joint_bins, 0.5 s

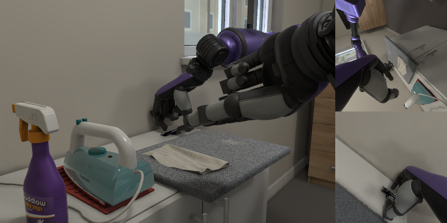R joints -29 120 52 102 73 -79 81, 859 -623 810, 0 1 -100, 74 -68 -1, 27, tips 28 44 196, 29 119 198, 11 76 130, -17 71 116, -38 68 105. L joints 112 30 -72 105 90 -44 -76, 839 -93 979, 80 -46 -38, 56 80 20, 23, tips 26 -47 218, 26 -116 219, 11 -77 130, -17 -70 116, -38 -68 104. Torso joints 130. Camera 949 470 1112, -6 -98 -20, -100 7 -1

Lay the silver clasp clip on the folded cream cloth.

128 128 128 128 128 129 129 42 128 128 128 128 128 128 128 128 128 128 128 128 128 128 128 128 128 128 128 128 128 128 36 128 128 128 128 128 128 128 128 128 128 128 128 128 128 128 128
